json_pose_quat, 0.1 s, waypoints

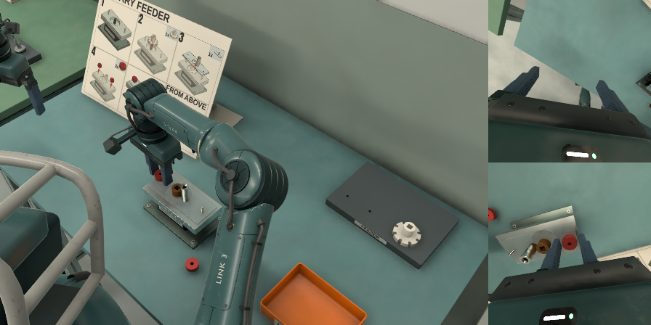R 463 54 88, 0 0 -100, 39 92 0, 34. L 473 396 179, 0 0 -100, 0 -100 0, 110. Base. Camera -116 -350 874, 63 23 -74, 35 -94 0
{"right": {"position": [0.463, 0.054, 0.088], "rotation": [0.001, -0.200, -0.980, -0.002], "gripper": 0.034}, "left": {"position": [0.473, 0.396, 0.179], "rotation": [0.000, -1.000, 0.000, 0.000], "gripper": 0.110}, "base": [0.000, 0.000, 0.000]}

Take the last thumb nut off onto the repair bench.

{"right": {"position": [0.463, 0.054, 0.089], "rotation": [0.000, -0.419, -0.908, -0.002]}, "left": {"position": [0.472, 0.395, 0.179]}, "base": [-0.001, 0.000, 0.000]}
